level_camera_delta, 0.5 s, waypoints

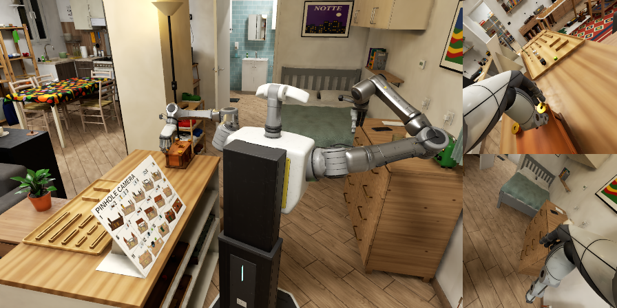R 610 482 1350, 0 100 0, 49 0 87, 104, tips 9 -10 133, 25 112 135, 7 113 135, -11 113 131. L -377 688 1533, -1 100 0, 23 0 97, 26, tips 15 -30 134, 25 -72 136, 6 -72 136, -11 -44 71. Base. Camera 808, 0 42 91, 100 0 0

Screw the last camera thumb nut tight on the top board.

R500500500500500500500 L501500501500527499477t500492499i500509498m500508498r500500499 B500500500
